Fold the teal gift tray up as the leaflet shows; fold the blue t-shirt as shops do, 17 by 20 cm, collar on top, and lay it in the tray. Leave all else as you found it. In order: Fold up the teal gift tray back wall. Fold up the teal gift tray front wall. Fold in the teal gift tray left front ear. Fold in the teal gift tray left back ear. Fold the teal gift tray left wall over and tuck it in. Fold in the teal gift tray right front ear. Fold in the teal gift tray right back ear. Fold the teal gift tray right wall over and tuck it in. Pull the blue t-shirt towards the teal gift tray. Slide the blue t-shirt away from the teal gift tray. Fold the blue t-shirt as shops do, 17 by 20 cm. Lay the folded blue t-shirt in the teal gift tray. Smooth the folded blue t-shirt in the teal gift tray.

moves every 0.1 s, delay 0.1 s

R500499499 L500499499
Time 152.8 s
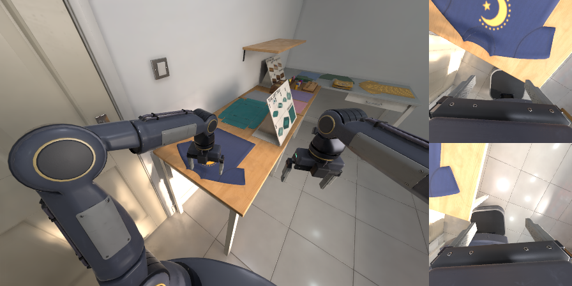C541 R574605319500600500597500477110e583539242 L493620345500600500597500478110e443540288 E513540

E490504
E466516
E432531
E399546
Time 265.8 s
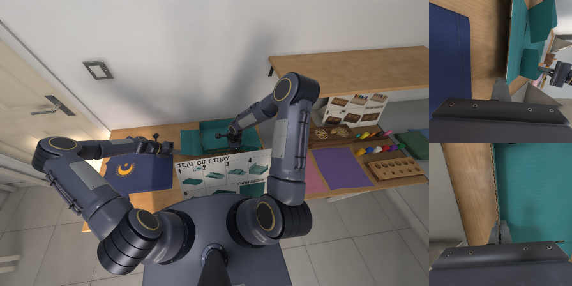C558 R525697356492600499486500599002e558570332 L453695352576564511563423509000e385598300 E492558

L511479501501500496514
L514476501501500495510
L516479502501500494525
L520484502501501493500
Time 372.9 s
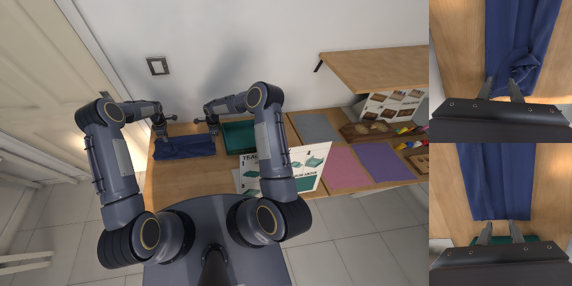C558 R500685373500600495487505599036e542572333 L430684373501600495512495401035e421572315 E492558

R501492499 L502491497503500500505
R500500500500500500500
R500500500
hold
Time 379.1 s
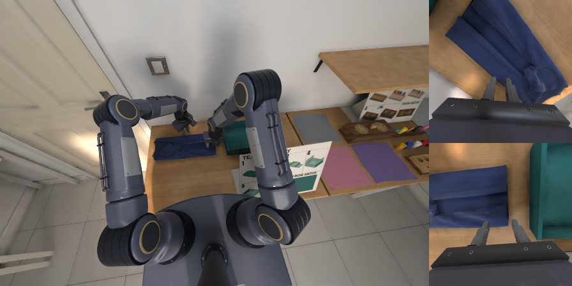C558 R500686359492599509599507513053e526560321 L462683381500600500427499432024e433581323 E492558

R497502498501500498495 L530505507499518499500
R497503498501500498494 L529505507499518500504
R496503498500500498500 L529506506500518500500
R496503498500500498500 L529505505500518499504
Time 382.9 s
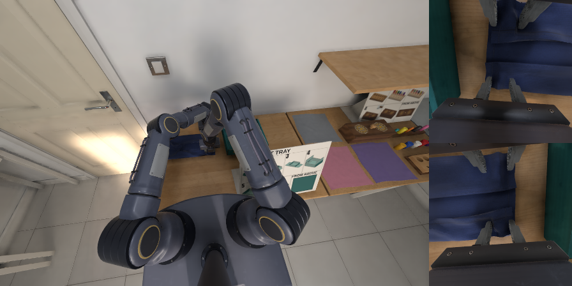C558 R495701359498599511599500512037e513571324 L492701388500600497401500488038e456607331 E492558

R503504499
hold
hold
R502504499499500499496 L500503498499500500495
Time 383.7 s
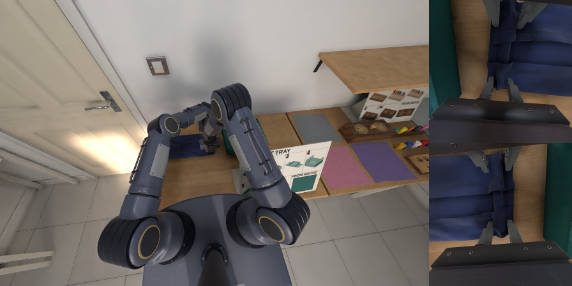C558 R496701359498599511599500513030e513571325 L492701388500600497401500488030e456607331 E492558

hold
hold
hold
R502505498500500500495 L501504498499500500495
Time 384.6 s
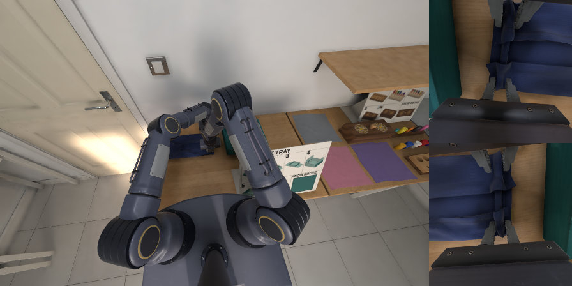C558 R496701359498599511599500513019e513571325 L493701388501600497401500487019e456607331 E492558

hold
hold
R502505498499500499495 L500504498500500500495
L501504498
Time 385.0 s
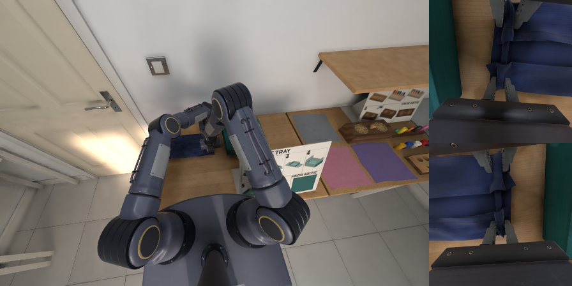C558 R496701359498599511599501513015e513571325 L493701388500600497401500487015e457607330 E492558

hold
hold
R502505499500500500495 L500504498499500500495
hold
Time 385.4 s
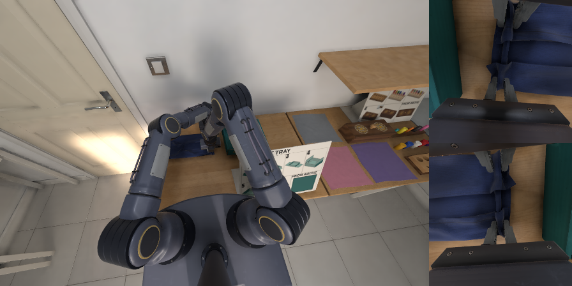C558 R496701359498599511599500513011e513571325 L493701388500600497401500487012e457607330 E492558

L501504498
R502505499
R502505499500500500496 L501504497500501500496
hold
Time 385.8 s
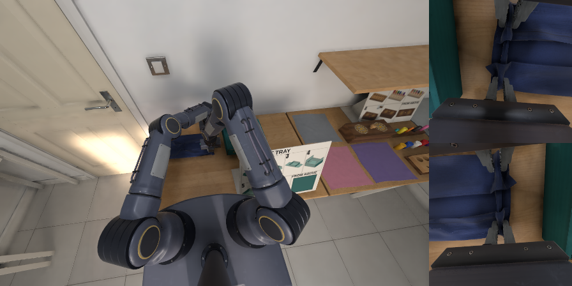C558 R496701360498599511599500513007e514571325 L493701388500600497401500488010e457607330 E492558

R502505498 L501504497
hold
L501504497499500500495
R503505498
L501504497
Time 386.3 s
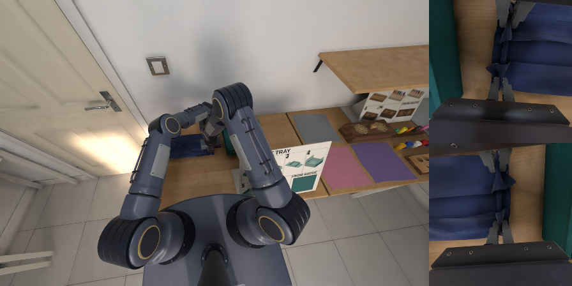C558 R496701359498599511599501513007e514571325 L493701388500600497401500488007e457607330 E492558

hold
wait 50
R504499498 L502497497
R505491498 L502490497
R505483499 L504482499
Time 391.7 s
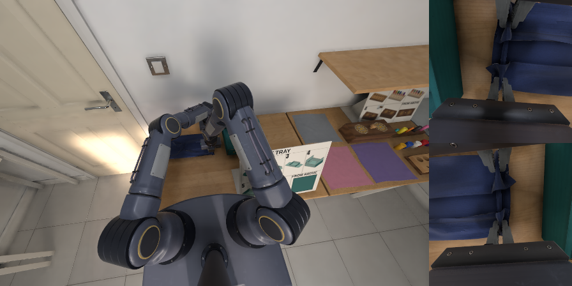C558 R497700359498599511599501513007e515570324 L494700387500600496401500488007e457606330 E492558

R504476499 L505476500
R504474499 L504474499
R503475499 L503475499
R504476500 L503475499
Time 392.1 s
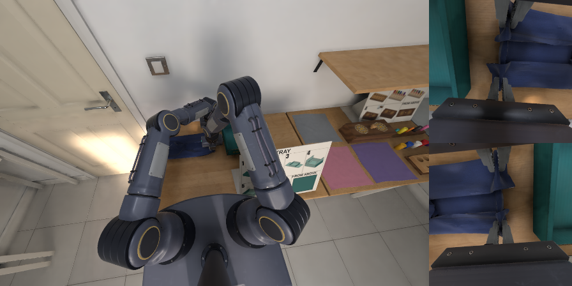C558 R499691359498599511599501513007e519562320 L495690388500600496401500488007e457599329 E492558

R504475501 L503474499
R504476500 L504474499
R504475500 L504473499
R504475500 L504475498
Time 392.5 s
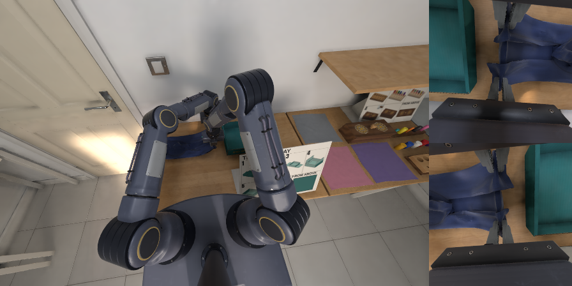C558 R500681359498599511599500513007e523555316 L497680388500600496401500488007e457593328 E492558

R503475501 L504477498
R503475501 L504476499
R502476500 L504476500
R502475499 L503476500
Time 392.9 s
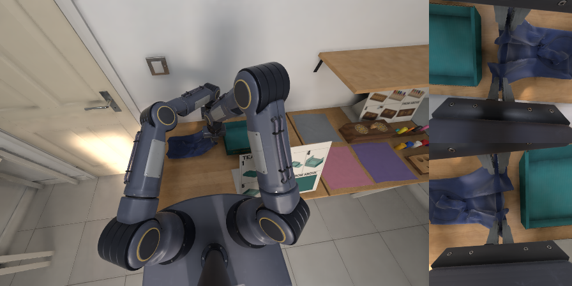C558 R502669360498599511599501513007e528549311 L499668388500600496401500488007e458588327 E492558

R501477499 L502478499
R501485499 L501485499
hold
hold
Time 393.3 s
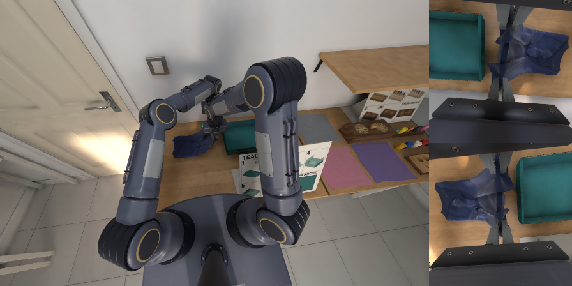C558 R502663360498599511599500513007e530546308 L500662388500600496401500488007e458586326 E492558

hold
hold
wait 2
L499499498
hold
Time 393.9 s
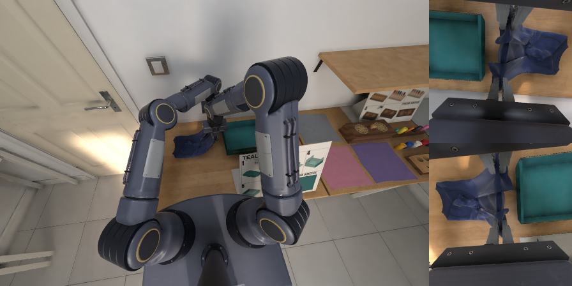C558 R502663360498599511599500513007e530546308 L499663388500600496401500488007e458586326 E492558

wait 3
R498499499 L498500499
R491500498 L489500498
R483501496 L480500496
R477502494500500499500 L474500495501500499500
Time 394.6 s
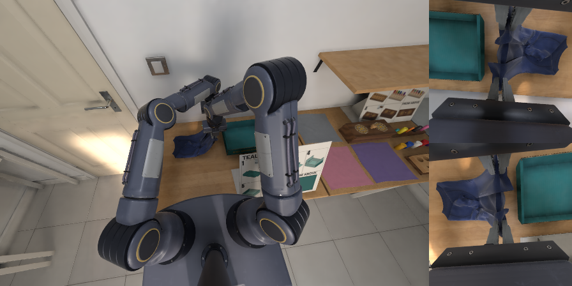C558 R500663359498599511599500513007e527546308 L496663387500600496401499488007e454584325 E492558

R476502494500500497500 L474502495500500498500
R474504494501500496500 L473505496500500497500
R473508494501500496500 L473509496500500495500
R471511494501500495500 L472510497501500494500
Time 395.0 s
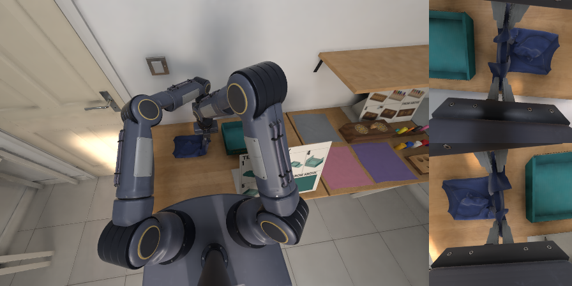C558 R490665357502599511599496512007e517550307 L486665386503600497401503488007e443581324 E492558

R470514494501500494500 L472512498501500494500
R471517494501500493500 L472514498501500493500
R472519495501500493500 L471518496501500493500
R474521496501500493500 L473521494501500493500
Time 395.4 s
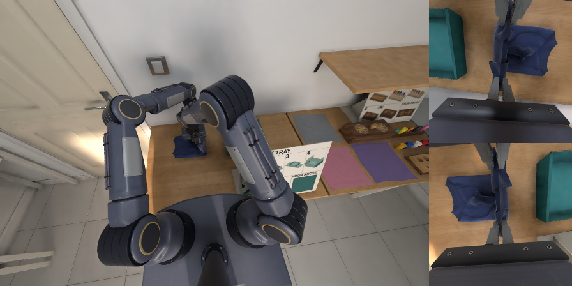C558 R477671356512599512598487512007e502558305 L474670386513599498402513488007e430582323 E492558

R476523497501500493500 L476523493501500493500
R478525497501500493500 L478526495501500493500
R480524497502500494500 L480526497501500493500
R484525497501499494500 L483526497501500494500
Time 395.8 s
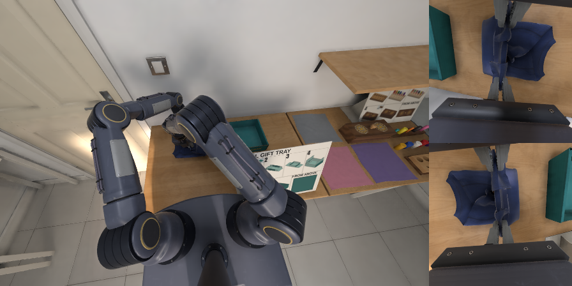C558 R467681355522597513596476512007e490571304 L463681384523597499403523488007e419588322 E492558

R488522497501499495500 L489522496501500495500
R495514498 L495512497501500497500
R499504498 L499504498
R501499499
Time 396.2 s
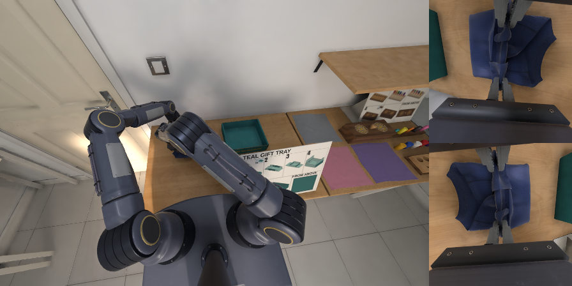C558 R463689354528595514595470512007e485579304 L459689383529596500405529489007e415593321 E492558

hold
hold
hold
L501499500
L502499500
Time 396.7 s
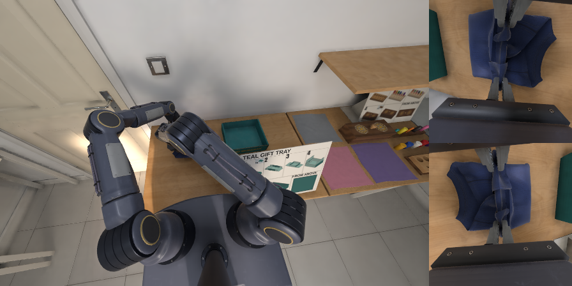C558 R463689354527595514595471512007e485579304 L459689383529596500405529488007e415593321 E492558

hold
hold
hold
R499503499 L499502499
R498506499 L497506499
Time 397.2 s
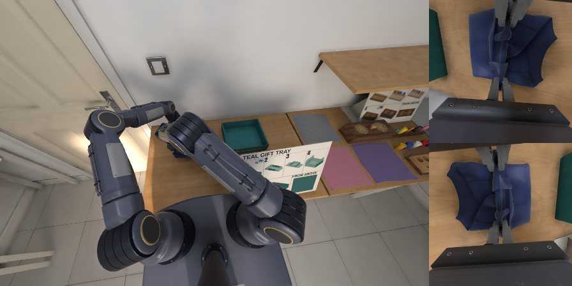C558 R462689354527595514595471512007e485579304 L459689383529596500405529489007e415593321 E492558

R497507499 L496507499
R497505499500500500507 L497506499500500500507
R497504498500500501500 L497503499500500501500
R496501499500500502521 L496500499500500502521
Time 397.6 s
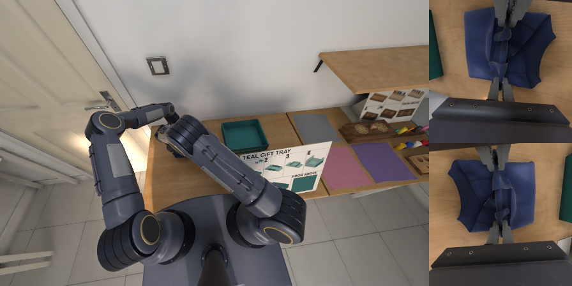C558 R461692354527595514595471512007e484582304 L457692383528596500405528489007e414595321 E492558

R494499499500500504500 L494498499500500503500
R491498498499500505533 L491498498499500505529
R489498497499500506500 L489498497499500506500
R487498497499500506511 L488498497500500507507
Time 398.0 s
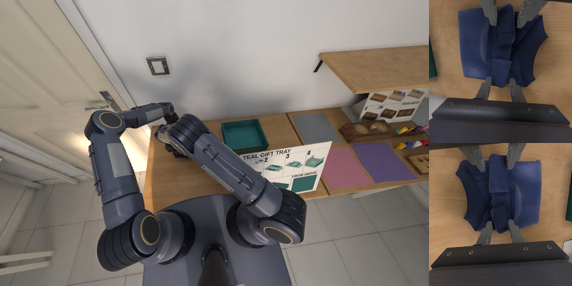C558 R457692353521597513597477513040e485581305 L453691383523597499403522488040e415593321 E492558

R487498497499500507500 L487497497500500507500
R487497498499500507500 L487497496499500507500
R492498499 L491498497
R497498499500500502500
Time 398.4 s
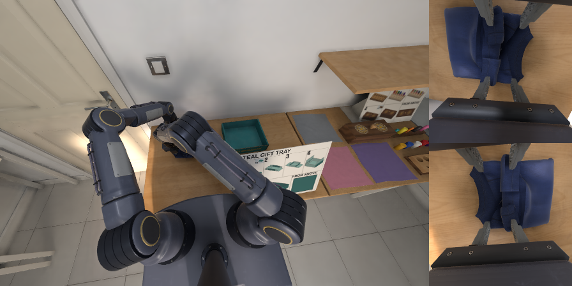C558 R451691353513598512598486513046e486580306 L448691382514599498402514488046e416590321 E492558

R501499499
hold
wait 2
R502500499 L502499499
hold
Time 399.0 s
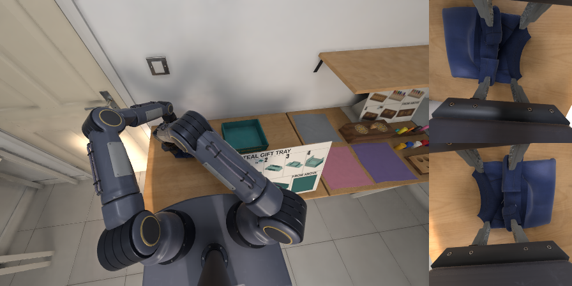C558 R452691353512598512598486513046e486580306 L448691382514599498402514488046e416590321 E492558

hold
hold
R494500498500500503500 L494501498500500503500
R486501498499500506500 L487502497499500506500
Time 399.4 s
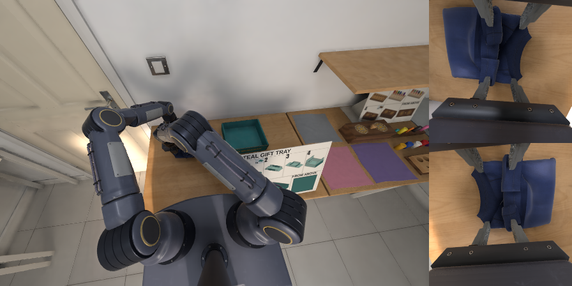C558 R451692353511599512598487513046e486580306 L447691382513599498402513488046e416590321 E492558

R483501497499500507500 L485502497499500508500
R484501497499500507500 L485502498499500508500
R485500497499500506500 L485501498499500506500
R485500497500500506500 L484501497500500505500
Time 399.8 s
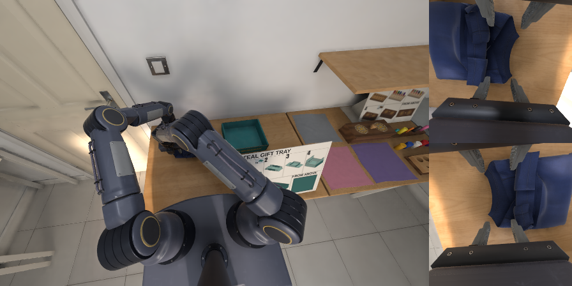C558 R444692352502599511599497513046e487581308 L440692381503600497401502488046e418589322 E492558

R485500496500500505500 L485500497500500505500
R487499496499500505500 L486498498499500505500
R490495498499500504500 L489492499499500504500
R495488499500500503500 L494485499500500503500
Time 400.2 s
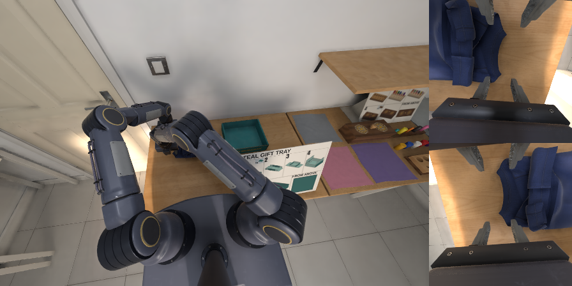C558 R438692351495599510599504513046e487582308 L434691380496600496401496488046e418588321 E492558

R503477500500500503500 L504476499500500503500
R514469501500500503504 L515471499500500502504
R528471503 L529472501
R534480504 L535479502500500501500
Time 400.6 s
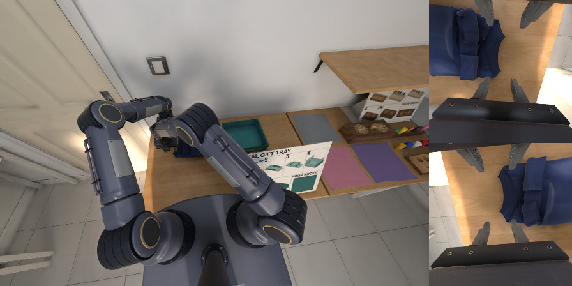C558 R443682352491599510599507513046e493571308 L439681381494600496401493488047e421581320 E492558

R524490502 L526489501
R509496500
hold
hold
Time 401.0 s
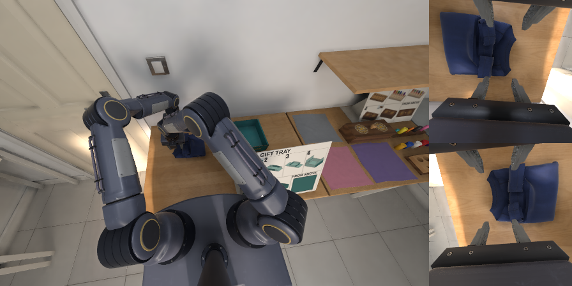C558 R448679352492599510599507513050e497567309 L446678381493600496401493488050e425580321 E492558

hold
hold
R516502501500500501503 L515500500500500501503
R531504503499500501497 L529502501
R540505504499500501500 L538505503499500501500
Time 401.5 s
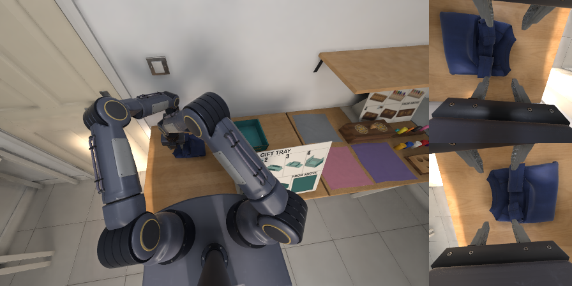C558 R453680353491599510599507513050e501566311 L450679381493600496401492488050e429581322 E492558

R538504504500500502496 L537507504500499501496
R537503502500500502500 L536507502500499502500
R537502502 L536506501500500502492
R536506502500500501500 L534508502500500502500
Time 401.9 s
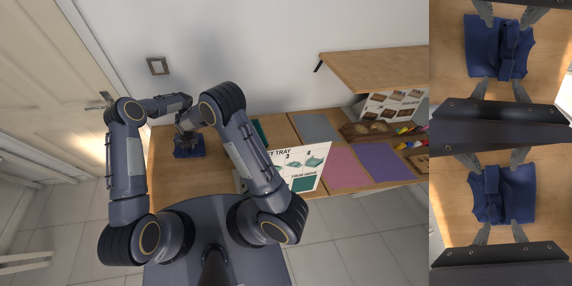C558 R468682354489599509599510513046e510561315 L464682383490599495401490487053e439585326 E492558

R533511504500500502500 L532511503500500502500
R531514504499500503500 L530513504500500502500
R529514504499500502503 L528513504500500502500
R519516502500500501500 L517515503
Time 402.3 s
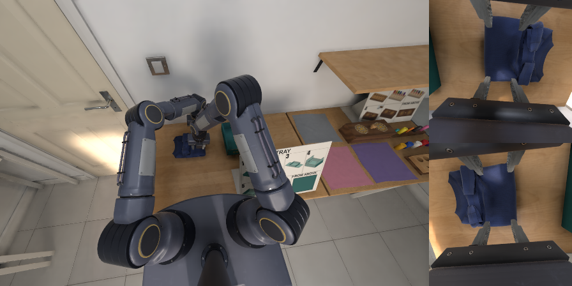C558 R482687356486599508598513513046e520563321 L477687384488599494402487487045e451592328 E492558

R507518499 L506516500
R501512498 L499511499
R500504499500500500503
R500500499500500500495
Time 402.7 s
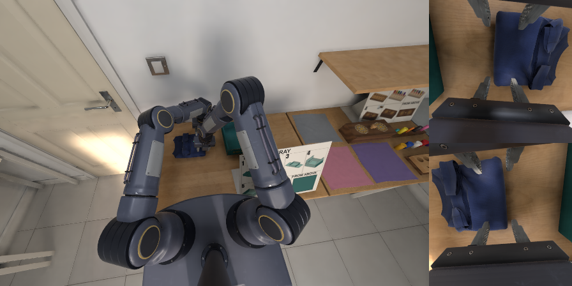C558 R485693356485599508598514513049e520566323 L480692385487599494402486487045e453596329 E492558

L500499499
R500499499
hold
hold
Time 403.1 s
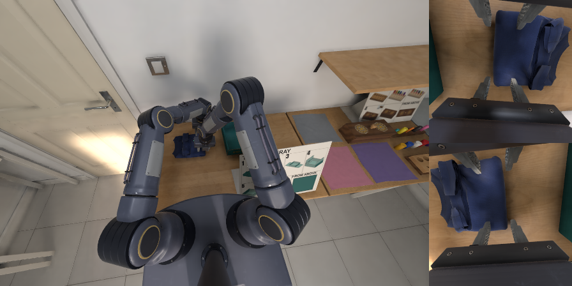C558 R485693356485599508598514513044e520566324 L480692385487599495402486487045e453596329 E492558

hold
hold
R499499499 L499499499
hold
R499499499
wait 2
R499506499 L501506499
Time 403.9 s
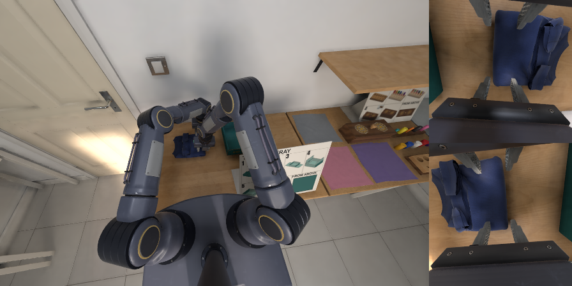C558 R485692356485599508598514513044e519566323 L480692385487599495402486487045e452596329 E492558

R498512499501500500500 L501512499
R498514499 L501515498
R498512500 L501512498
R499510500 L501510498
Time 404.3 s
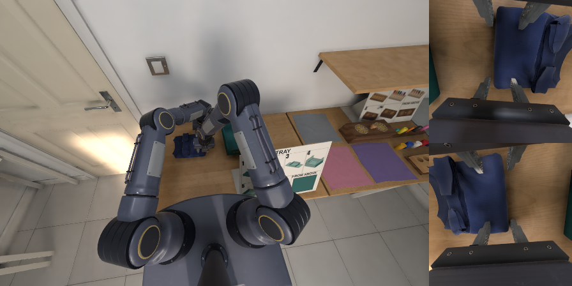C558 R484697356485599509598514513044e517570325 L480697385487599494402486487045e453600329 E492558

R499508499 L500507499
R499505499 L500505500
R499504499 L500504500
hold
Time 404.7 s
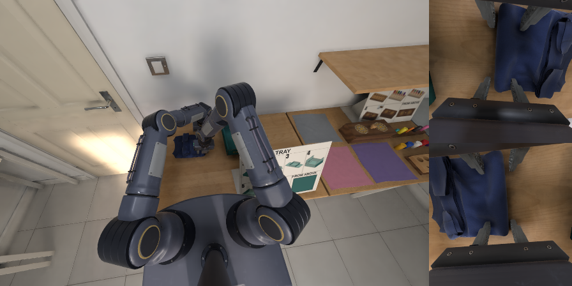C558 R483700356485598509598514513044e516572326 L480700385487599495402486487045e454602330 E492558

hold
hold
R499500499500500500496 L500501499500500500495
R499500499500500500492 L499501499500500500491
R498500499 L498500499
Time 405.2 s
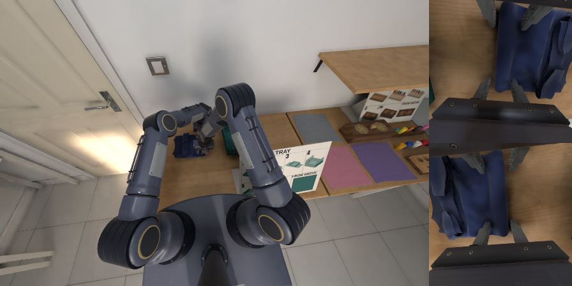C558 R483701356485598509598514513042e516572326 L480700385486599495402486487045e454602330 E492558

R499501499500500500495 L497499499500500500487
R499500499 L497500498
R499500499500500500496 L498500498500500500495
R498500499 L498500498
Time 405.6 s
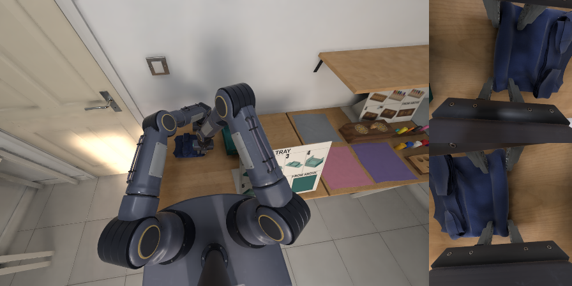C558 R482700356484598509598515513028e516572326 L479700385486599495402486487028e453602330 E492558

R498500499500500499495 L498501498500500500496
R497500499 L497501499
R497500499500500500496 L497500499500500500495
R497500499 L497500498
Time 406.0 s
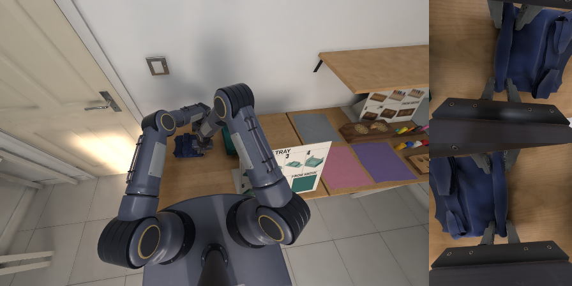C558 R481700356485598509598514513020e515572326 L478700385486599495402485487021e453601330 E492558

R498500498500501500495 L497500498500500500494
R498500498 L496500498
R498500498500500500495 L497500498500500500496
R497500498 L497500499
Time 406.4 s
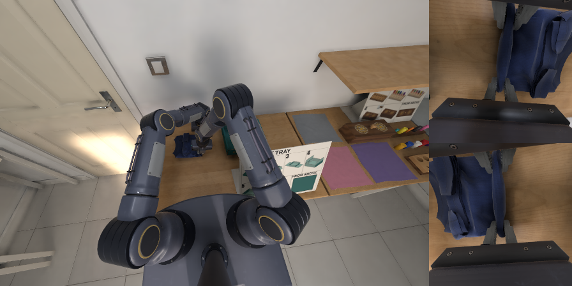C558 R480700356485598509598514512013e514572325 L477700385486599495402486487014e452600330 E492558

R497500498500500500495 L497501499500500500493
L497501498500500500494
hold
L498501498
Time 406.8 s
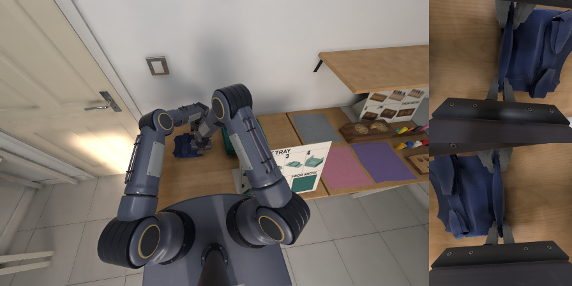C558 R480700356484598509598514513009e514572325 L477700385486599495402486487010e451600330 E492558

R499500499
R499500499500500500495 L499501499500500500495
R499500499500500500495 L499501499
hold
